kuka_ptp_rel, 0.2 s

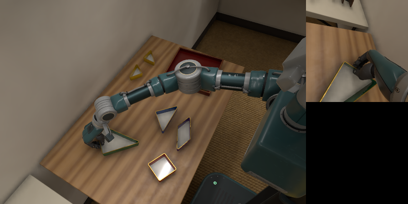R joints 80 -10 -95 45 83 -54 3, 615 226 22, -10 -14 -99, 60 79 -17, 0, tips 15 40 124, 24 52 125, 5 52 125, -10 40 60, -21 39 55. Torso joints 649. Camera 167 436 908, 35 -47 -81, -83 -56 -3

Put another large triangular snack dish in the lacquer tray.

PTP_REL {A1 0.64, A2 -0.18, A3 0.56, A4 -0.30, A5 0.58, A6 -1.37, A7 -0.40}
SET_little({little_x -0.6, little_y 0.1, little_z -1.3})
